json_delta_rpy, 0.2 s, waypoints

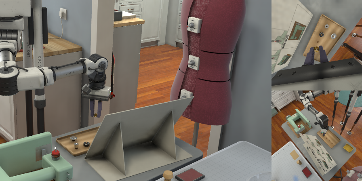R 551 298 155, 0 0 -100, -57 -82 0, 18. Base. Camera 2052 -250 901, -84 41 -37, 41 91 7

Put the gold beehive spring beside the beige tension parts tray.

{"arm": {"position": {"x": -15.0, "y": 10.1, "z": -43.0}, "rotation": {"roll": 0.2, "pitch": 0.2, "yaw": 0.0}, "grip": 0.15}, "base": {"forward": 0.1, "left": 0.0, "turn_left": 0.0}}
